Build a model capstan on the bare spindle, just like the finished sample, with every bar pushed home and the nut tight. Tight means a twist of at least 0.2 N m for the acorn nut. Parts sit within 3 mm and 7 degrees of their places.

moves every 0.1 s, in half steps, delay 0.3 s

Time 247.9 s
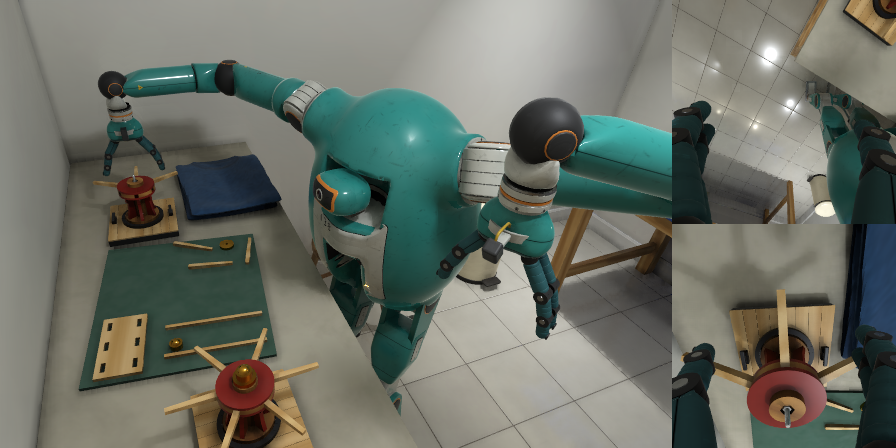C535 R362661547503600501594497534126t500425646i512573647m488573647e430603575 L556605366500600500425500566126t500575645i512426647m488426647e626570380

R532452445497414499500t500510499i500490499m500489499
R534472440499404498500t500507499i500490499m500490499
R536484439499402498500t500506500i500489500m500489500
R537490441497402499500t500506500i500488500m500488500
R539496442497402499500t500506500i500488499m500487498
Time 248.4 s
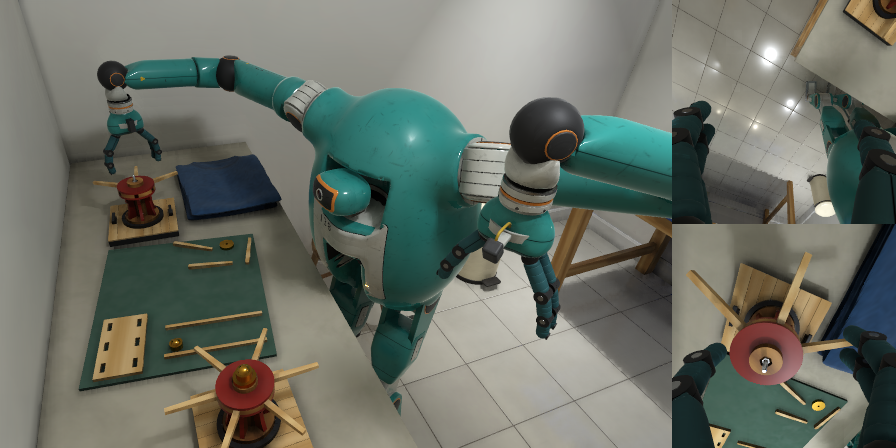C535 R368651537502600501564498577105t500438646i512561647m488560647e430600576 L556605366500600500425500566126t500575645i512426647m488426647e626570380

R541498442497402499500t500507500i500488495m500488494
R542498443497402499500t500508500i500488490m500487488
R543500445497402499500t500509500i500487485m500488486
R545500447497402499500t500509496i500489488m500489489
R548500450497402499500t500509493i500489493m500490495
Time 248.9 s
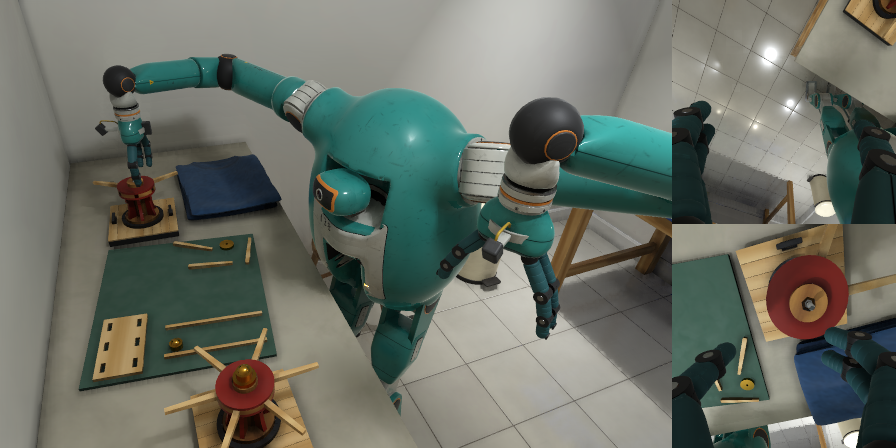C535 R378649521502600502476499597078t500447646i512542644m488541643e429599575 L556605366500600500425500566126t500575645i512426647m488426647e626570380

R550500449497402499500t500509490i500490498m500490499
R551500451498404501500t500513487i500489500m500495500
R552500453498402501500t500511490i500495500m500495500
R553500457499402498500t500509494i500495500m500495500
R555500456499402498500t500506498
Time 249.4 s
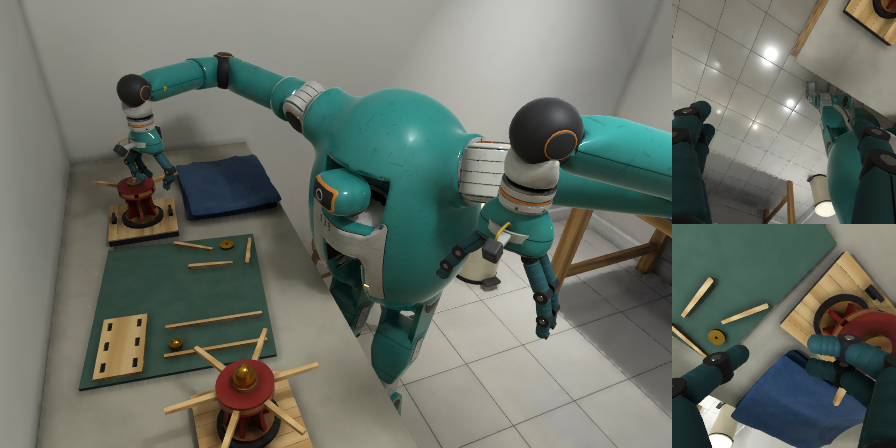C535 R392649507501600502407500538046t500461638i512525631m488525631e427597572 L556605366500600500425500566126t500575645i512426647m488426647e626570380

R557502457499402498500t500506500e489464480
R558506459497402499500t500508500
R557512462497402499500t500504499i500499499m500499499
R552518466499412498500t500503500i500500499m500500499e493426467
R547522471500422500500t500501499i500499499m500499499e507380447
